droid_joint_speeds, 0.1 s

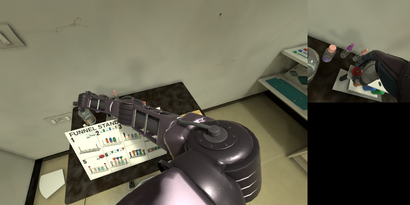R joints 56 2 -54 36 6 -73 87, 642 -122 130, 1 0 -100, 63 -77 0, 23, tips 11 21 104, 20 56 105, 5 57 105, -8 35 48, -18 34 43. Torso joints 778. Base. Head -42 52. Camera 107 -50 742, 45 -41 -79, -68 -74 0

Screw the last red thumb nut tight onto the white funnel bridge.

[-0.31, 0.80, -0.39, 1.33, 0.53, 0.53, -1.14, 0.64, -0.003, -0.032, 0.001, -0.002, 0.026, 0.002, 0.003, 0.017, 0.003, 0.000, 0.000, 0.000, 0.000, 0.000, 0.000, 0.005, 0.000, 0.000, 0.00, 0.00, 0.00]
